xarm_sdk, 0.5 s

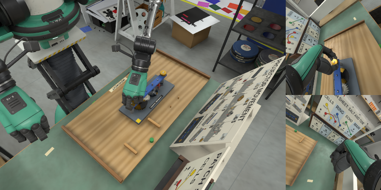R 531 -280 263, 0 0 -100, 100 0 0, 0, tips 21 44 80, 17 48 124, 6 44 75, -10 40 66, -22 38 59. L 531 13 99, 1 0 -100, -41 91 0, 18, tips 17 -30 124, 25 -61 126, 6 -64 125, -10 -42 56, -22 -42 51. Base. Camera 875 -282 724, -43 44 -79, 71 70 1
right.set_servo_cartesian([531.1, -279.9, 262.6, -180.0, -0.2, 90.1])
right.set_gripper_position(0)
right.move_thumb(21.1, 43.8, 80.4)
right.move_index(17.2, 47.5, 124.4)
right.move_middle(6.2, 43.8, 74.8)
right.move_ring(-10.1, 40.3, 66.2)
right.move_little(-21.9, 38.3, 59.5)
left.set_servo_cartesian([531.1, 13.5, 99.0, 180.0, 0.6, -155.7])
left.set_gripper_position(158)
left.move_thumb(16.6, -30.0, 123.8)
left.move_index(24.5, -61.4, 125.7)
left.move_middle(6.4, -64.5, 125.1)
left.move_ring(-10.0, -42.4, 56.1)
left.move_little(-21.7, -41.6, 51.3)
base.move(0.0, 0.0, 0.0)

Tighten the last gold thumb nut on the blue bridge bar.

right.set_servo_cartesian([531.3, -279.6, 262.6, -180.0, -0.2, 90.1])
right.move_thumb(21.4, 43.8, 80.5)
right.move_index(17.1, 47.4, 124.7)
right.move_middle(6.2, 43.8, 74.7)
right.move_ring(-10.1, 40.0, 66.5)
right.move_little(-21.7, 38.2, 60.0)
left.set_servo_cartesian([533.2, 14.4, 98.3, 179.8, 0.0, -212.0])
left.set_gripper_position(24)
left.move_thumb(17.1, -59.1, 111.8)
left.move_index(21.5, -45.4, 119.5)
left.move_middle(5.5, -49.5, 118.7)
left.move_ring(-10.1, -42.6, 55.8)
left.move_little(-21.1, -40.8, 52.2)
base.move(0.1, 0.0, 0.0)
